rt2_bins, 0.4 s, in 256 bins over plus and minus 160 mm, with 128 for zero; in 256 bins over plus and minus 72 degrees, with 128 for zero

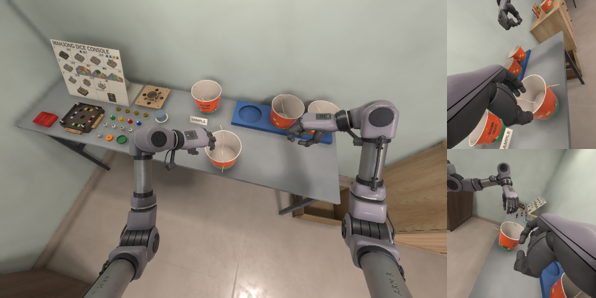R 523 -250 1084, -14 31 -94, 42 88 23, 5, tips 16 32 108, 22 61 110, 5 43 74, -11 40 66, -27 37 59. L 530 77 1015, 19 -10 -98, -35 92 -16, 43, tips 15 -16 125, 23 -74 126, 5 -74 125, -13 -74 122, -34 -74 110. Base. Head 0 62. Camera 224 0 1596, 47 0 -88, 0 -100 0

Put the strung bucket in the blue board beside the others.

0 113 94 143 128 128 128 242 128 128 128 128 128 128 128 128 128 128 128 128 128 128 128 133 121 118 126 140 137 154 128 122 128 128 131 128 128 129 128 128 128 128 128 128 128 128 128 128 128 128
